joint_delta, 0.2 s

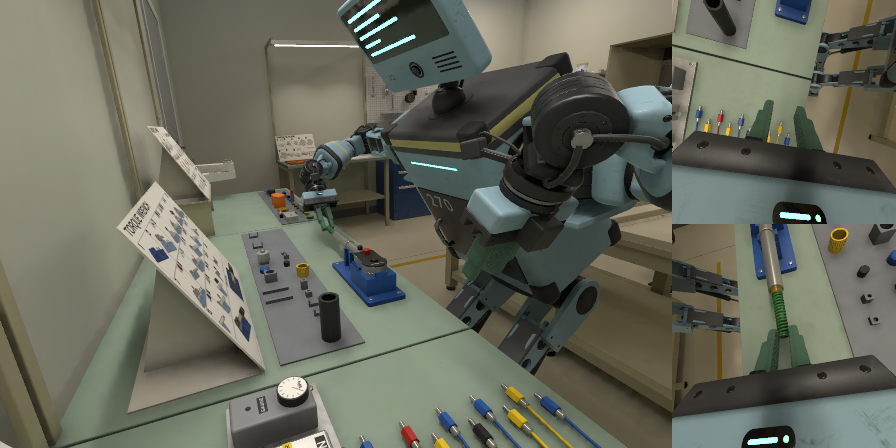R joints 89 100 -74 127 -49 58 -81, 330 -320 61, 0 71 -71, 100 0 0, 16. L joints 114 97 -65 135 124 -83 -49, 315 319 174, 0 -46 -89, -100 0 0, 30. Torso joints 330. Base. Camera 631 651 368, -31 -91 -28, -94 34 -6

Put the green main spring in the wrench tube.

R498498502507496494508484 B500500500
